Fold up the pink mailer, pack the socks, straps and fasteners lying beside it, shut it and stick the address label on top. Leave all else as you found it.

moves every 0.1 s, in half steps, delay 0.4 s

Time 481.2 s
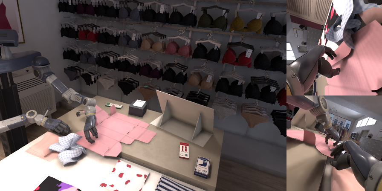C524 R390696524567574505568441457010t515535624i524559625m506560625r490540566l478539559e274690489 L438695510548585480525509596043t515481624i523422626m506424625r490460566l479461559e372666600

Rt500498501i500501501m500501501r500500501l500500501 Lt501503501
R504516499t500503499i500497500m500498500r500500499l500500499
Rr500500498l500501498 L501518504t502504500
Rt500496501i500499500m500500501r500500501l500500501
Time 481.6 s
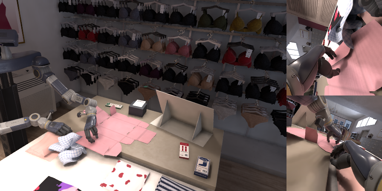C524 R393701526568573505568440457006t515538623i524559624m506559624r490540565l479539559e275692492 L438695511547584474524516596043t514481624i523423626m506424625r490460566l479461560e371669602

Ri499498500 Lt502504500i502503499
R508520494 Lt502504501
R512524489m500501500 L501518504t502505501
R514524488 Lt503505501
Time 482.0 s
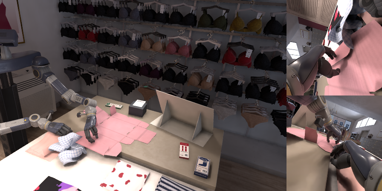C524 R393701525568573505567440457003t515540623i524560625m506557624r490540564l479539557e275692492 L438695511547584474524516596043t514482624i523423626m506424625r490460566l479461560e371669602

R515520492i498493499 Li501503500
R516510495i499496499
R510498495i500500499
R506492494i501501500m500505502e510486486 Li501502500
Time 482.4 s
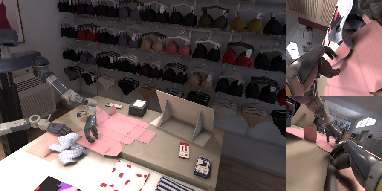C524 R394702524569572506567440457011t515535624i525563627m506558625r490540566l478539560e275692492 L438695511547584474524516596043t514482624i524424625m506424625r490460566l479461560e371669602

R506486494m500507503 Lt504503500i501502500
R506480494502498501500m501509503 Lt505504500i501502501
R506478494502496499500m501510504
R509476490504496499500i500501500m501512505
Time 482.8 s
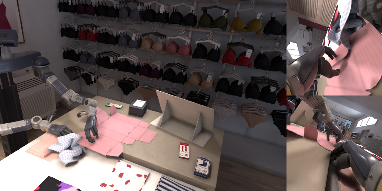C524 R396704523567574505568441457006t515535624i523557625m506553623r490540566l478539560e276692492 L439695511547584473524516596044t513483624i524424625m506424625r490460566l479461560e371670602

R512476487508496500500m501513505 Lt505503501i501501500
R517476486511494499500m501514505
R519476485511492499500m501515505 Lt506502501
R517482486509494498500m501515505
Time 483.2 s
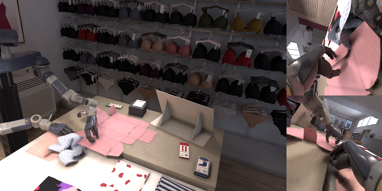C524 R397701523567573508569441457006t515535624i524558625m506552623r490540566l478539560e278690490 L439695511547584473524517596045t514484624i523424626m506424625r490460566l479461560e371669602

R516488488507496498500m500508502 Lt508501500
R510488495507496498500m499495498 Lt508500500
R508486494506496500500m499492497
R508484494506496500500m500493498 Lt508499500
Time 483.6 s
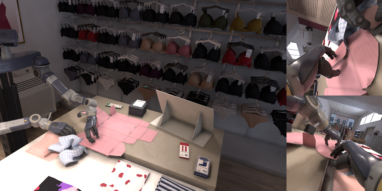C524 R400696520568572516570444456012t515535624i524559625m507564627r490540566l478539560e279686486 L439695511548584474525516596046t513485625i523423626m506424625r490460566l479461560e371669602

R508482494507496498500
R507482496507496498500 Lt509499500
R510482495506496500500
R517484491509494498500e514472481 Lt509498500
